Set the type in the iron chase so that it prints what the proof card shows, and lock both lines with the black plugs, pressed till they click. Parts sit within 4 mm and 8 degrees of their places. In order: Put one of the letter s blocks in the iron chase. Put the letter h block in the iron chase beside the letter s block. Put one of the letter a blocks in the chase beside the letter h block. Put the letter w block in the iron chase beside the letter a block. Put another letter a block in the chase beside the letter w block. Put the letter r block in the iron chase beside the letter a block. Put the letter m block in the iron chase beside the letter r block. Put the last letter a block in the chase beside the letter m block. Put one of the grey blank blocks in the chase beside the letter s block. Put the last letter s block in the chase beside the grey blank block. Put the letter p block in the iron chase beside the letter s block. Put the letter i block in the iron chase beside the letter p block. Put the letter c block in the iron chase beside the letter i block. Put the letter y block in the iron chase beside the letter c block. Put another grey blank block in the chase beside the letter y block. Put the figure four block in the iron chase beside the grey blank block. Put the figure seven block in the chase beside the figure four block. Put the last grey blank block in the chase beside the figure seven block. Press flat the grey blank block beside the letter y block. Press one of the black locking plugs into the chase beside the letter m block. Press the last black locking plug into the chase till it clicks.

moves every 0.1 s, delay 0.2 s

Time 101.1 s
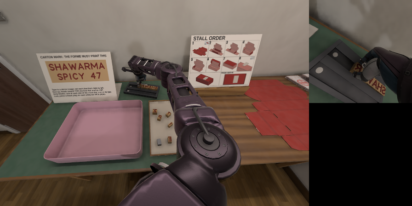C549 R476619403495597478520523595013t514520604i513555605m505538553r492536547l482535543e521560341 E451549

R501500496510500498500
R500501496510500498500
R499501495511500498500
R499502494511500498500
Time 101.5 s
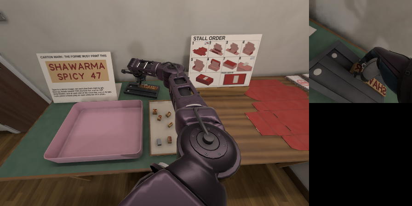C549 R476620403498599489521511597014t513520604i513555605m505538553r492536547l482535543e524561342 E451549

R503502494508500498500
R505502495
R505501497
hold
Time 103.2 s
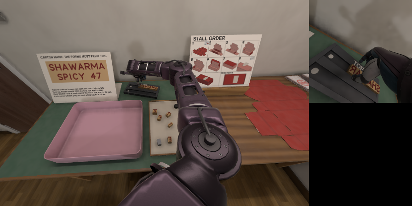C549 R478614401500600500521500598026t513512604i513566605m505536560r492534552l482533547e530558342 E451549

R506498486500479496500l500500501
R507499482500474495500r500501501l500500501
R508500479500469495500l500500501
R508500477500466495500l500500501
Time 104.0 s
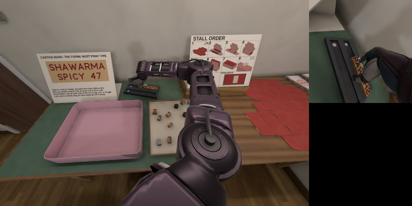C549 R483612390510599504460500591026t513512604i513566605m505536562r492534555l482533549e549556339 E451549

R510498477503465496500
R510497477504465497500
R510494477504466497500
R510490477505465498500
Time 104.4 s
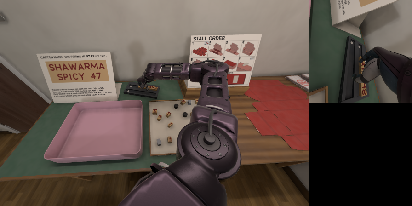C549 R487611381511598515418500558026t513512604i513566605m505536562r492534555l482533550e562554333 E451549

R509484477505465499500
R510481477505465499500
R510480477505465499500
R511482478504466500500
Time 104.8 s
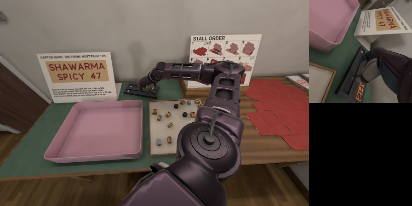C549 R491607372503596527401500514026t513512604i513566605m505536562r492534555l482533550e571552328 E451549

R511485478504466501500
R511489478504465502500
R510495477504465502500
R510500478504465502500
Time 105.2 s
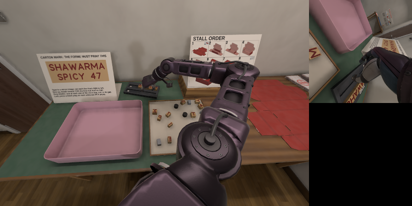C549 R495600364489594532405500467026t513512604i513566605m505536562r492534555l482533550e576551324 E451549

R511505478504464503500
R511508480503465504500
R511510480502465504500
R510511480502466504500
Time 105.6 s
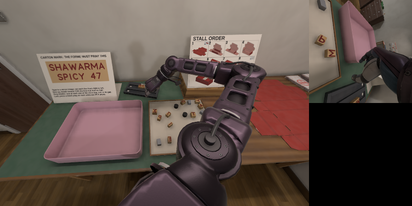C549 R499601355470591529432501427026t513512604i513566605m505536562r492534555l482533550e578551323 E451549

R509510481502467504500
R508509483502471504500
R506507486501477503500
R505508489500482502500
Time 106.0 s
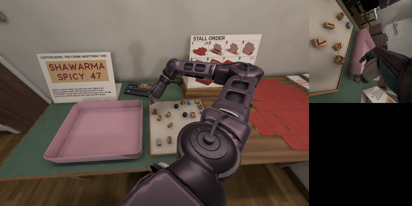C549 R502604347455588514471500404026t513512604i513566605m505536562r492534555l482533550e576551324 E451549

R503516493500488501500
R502523495500493501500
R501519497
R501508498500499500500
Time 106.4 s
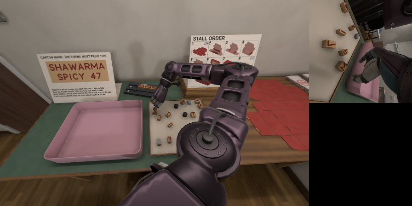C549 R504608344450587504492500400026t513512604i513566605m505536562r492534555l482533550e574552325 E451549

R500501499
hold
hold
hold
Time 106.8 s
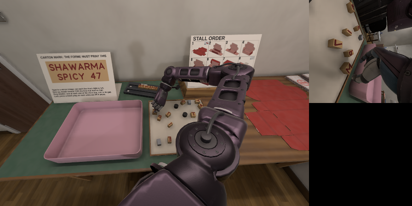C549 R505613343450586503495500400026t513512604i513566605m505536562r492534555l482533550e573553326 E451549

hold
R498500500
hold
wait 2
R498513500
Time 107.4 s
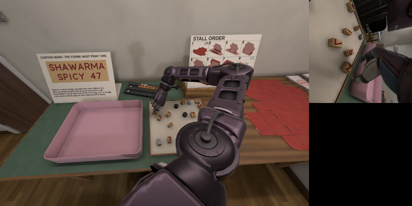C549 R504613343450586503494500400026t513512604i513566605m505536562r492534555l482533550e573553326 E451549

R498525501
R498527501
R499518500
R499508499
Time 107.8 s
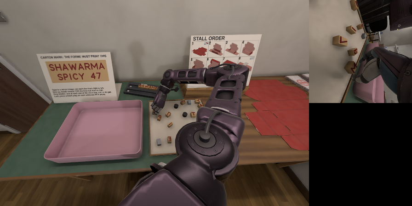C549 R504619344450586503495500400026t513512604i513566605m505536562r492534555l482533550e572554328 E451549

hold
R500500499
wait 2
Rt500505500i500495500
hold
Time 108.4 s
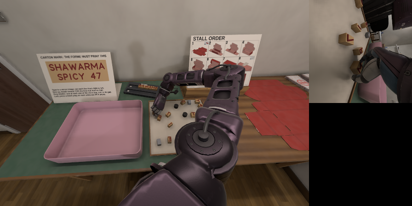C549 R504623344450586503494500400026t513512604i513566605m505536562r492534555l482533550e570555328 E451549

Rt500505500i500495500
Rt500504500i500495500
Rt500503500i500495500
Rt500503500i500495500
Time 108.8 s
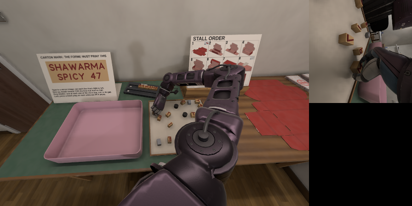C549 R504623343450586503494500400018t513518604i513560605m505536562r492534555l482533550e570555328 E451549

Rt500504500i500495500
hold
R500492500i500495498
R500478500t501510497i502489496m500500498r500500498l501500499
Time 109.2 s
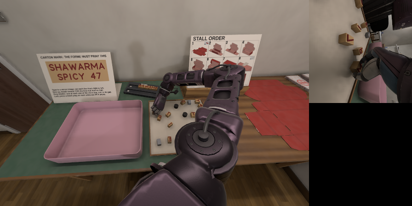C549 R504623344450586503494500400014t513520605i513557606m505536562r492534555l482533550e570555328 E451549

R500462500t501517495i502483494m500500497l501500498
R500451501500501500500t501518495r500500497
R501446503500505500500i502484495m500500497l501500498
R502447506500511500500m500500497r500500498l500500498
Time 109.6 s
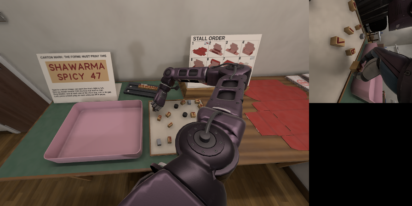C549 R504613344450586503494500400012t513521604i513555605m505536560r492534553l482533548e572553327 E451549

R503452511500517500500t502517495r500500498
R503459515500523500500m500500497r500500498l500500498
R503468517500528500500
R503476518500532500500m500500498r500500498l500501498
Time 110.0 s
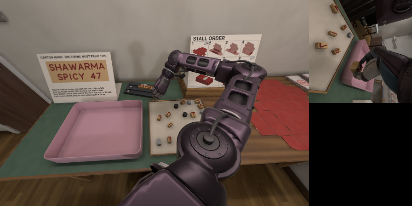C549 R505593348451586512477501403012t512521604i513555605m505536557r492534551l482533546e578550323 E451549

R504486517500533500500
R504494516500534500500m500501498r500501498l500501498
R504499514500534500500
R504499513500534501500
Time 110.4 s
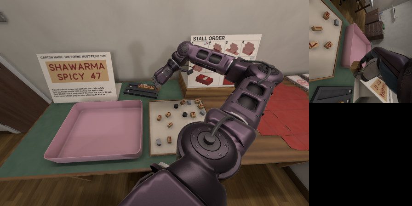C549 R507584355461587531438501421012t513521604i513555605m505536555r492534549l482534544e583548317 E451549

R505498512500534501500e512488483
R505499511500534500500r499501499l500501500e510485485
R505500509500534500500
R505500507501534500500
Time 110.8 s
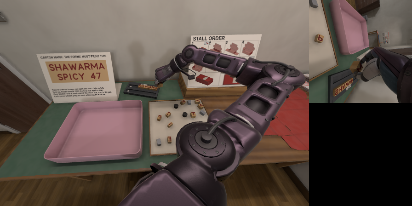C549 R510584362479587545409500458013t513521604i513555605m505537553r492535548l482534543e588545311 E451549

R505500506500534500500
R505500504500533500500
R505503503500534500500
R505507502500534500500e496505507
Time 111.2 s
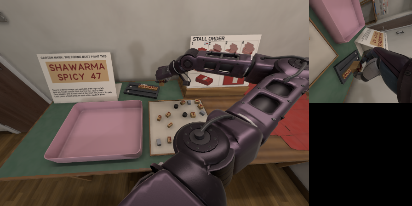C549 R513585365502587550400501503013t513521604i513555605m505537553r491535547l482535543e590538307 E451549

R506514501501535500500e494512512
R508522501501535500500e491514516
R508529499501533500500e488514519
R508536497500530500500
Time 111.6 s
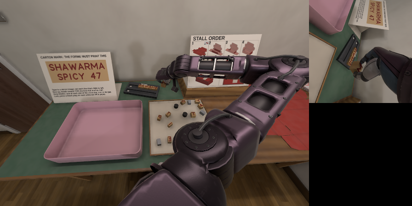C549 R518590365527587542415501553013t513521604i513555605m505537553r491535547l482535543e587540311 E451549

R507543495500526500500
R505548495500521500500
R503544496500515499500
R502531497500509499500
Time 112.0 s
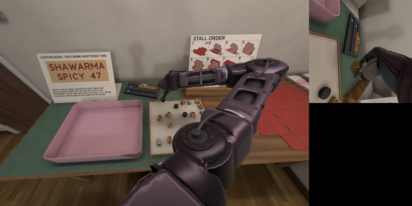C549 R521603364539587531437500577013t513521604i513555605m505537553r491535547l482535543e583544317 E451549

R501517498500505499500
hold
R499501499500501500500
hold
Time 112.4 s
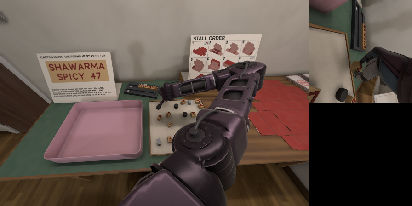C549 R522614363543586527446500584013t513521604i513555605m505537553r491535547l482535543e578549322 E451549

hold
R500508501498500504500
R501516502496500507500
R501519501
R500516500t500517495r500501500
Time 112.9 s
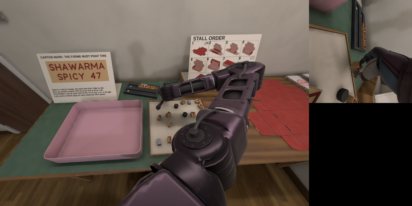C549 R522615363541587526447500585013t513521604i513555605m505537553r491535547l482535543e578549323 E451549

R499509499
hold
hold
hold
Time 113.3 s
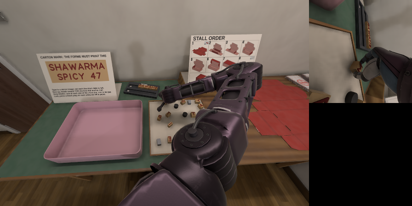C549 R522622363537590523447500585012t512521604i513555605m505537553r491536547l482535543e577550323 E451549

R499499500t501508498i501491498
Rt501500500i500499500
R499499500t500498500i500502500
Rt500496500i500504500
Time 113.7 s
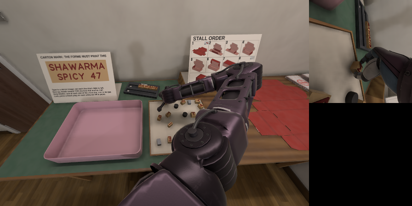C549 R522622364537590523447500585013t511521604i512556605m505537553r491536547l482535543e577550323 E451549

R499498500t500492500i500510500m500499502r500500501l500500501
R499495500m500500505r500500503l500498504
R499485500t501495500m500499506r500498505l500499503
R499472500m500500505r500499503l501498504
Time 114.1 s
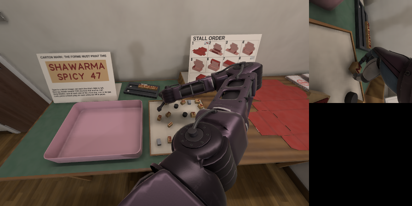C549 R522621364537590523447500585022t512515604i512563605m505537554r491536548l481535544e577549323 E451549

R499457501500498501500t501500500m500500504r500498503l501499503
R499447502499496501500m500500503r500499503
R500446506498492502500
R500450509497487503500l500500502e517490480
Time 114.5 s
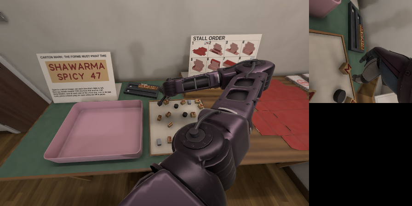C549 R522609364536590524446500584027t512512604i512567605m505537561r491534553l482533548e580546320 E451549

R500457513496480504500m500500501r500500501l500500501e514491481
R500464515495474505500r500500501e512492483
R501474515494470505500
R501481514493468505500
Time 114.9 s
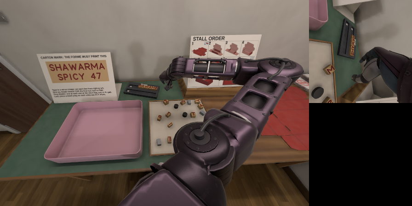C549 R522591368527593526429501571027t513512604i512567605m505536562r491534555l482533550e586542313 E451549

R500490511492467505500
R500496506491466504500
R499503501491466503500
R498507496491466502500
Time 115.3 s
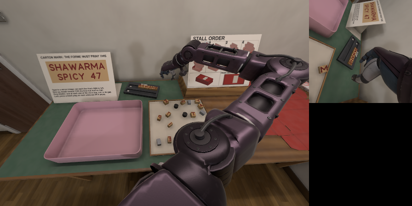C549 R522584374510597524406501534027t513512604i512567605m505536562r491534555l482533550e588540311 E451549

R498515492491466501500
R499523488490466499500
R500532485491469498500
R501538484492472497500
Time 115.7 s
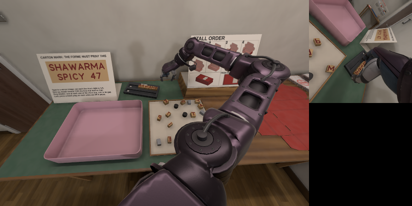C549 R521590371498599511402500483027t513512604i512567605m505536563r491534555l482533550e582546318 E451549

R501545485494477497500
R500547488496482498500
R499537492498489498500
R499523494499493499500
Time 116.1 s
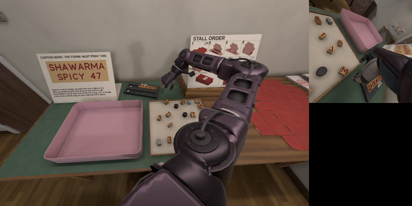C549 R522604366499600502411500454027t513512604i512567605m505536563r491534555l482533550e577548323 E451549

R499510496499497499500
hold
hold
hold
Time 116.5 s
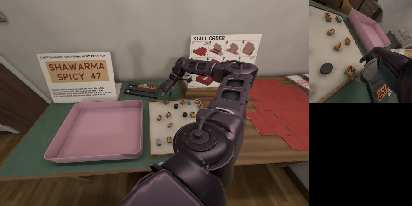C549 R522613364500600500416500446027t513512604i512567605m505536563r491534555l482533550e574551325 E451549

R499511499
R499523499
R499524499
R500517499
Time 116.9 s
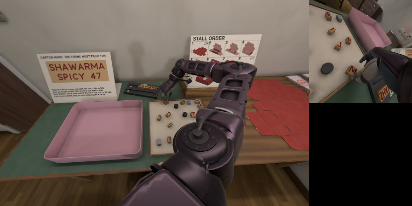C549 R522616364500600500416500446027t513512604i512567605m505536563r491534555l482533550e574551326 E451549

R500508498
hold
R499500499
hold
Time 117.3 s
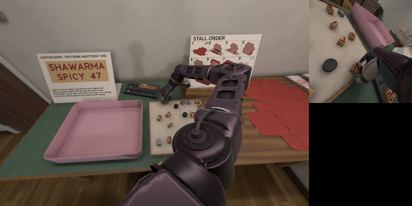C549 R522622363500600500416500446027t513512604i512567605m505536563r491534555l482533550e573553327 E451549

hold
Rt500505500i500495500
hold
Rt500505500i500494500
Rt500504500i500494500
Rt500503500i500494500
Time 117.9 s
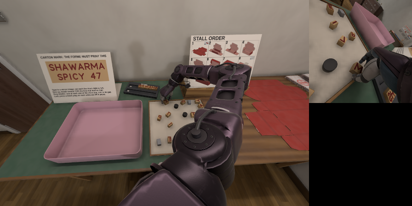C549 R522622363500600500416500446022t513515604i512563605m505536563r491534555l482533550e572553327 E451549

Rt500503500i500494500
Rt500504500i501494500
Rt500502500i501496499
Rt501509498i502490497m500500498r500500499l500500499
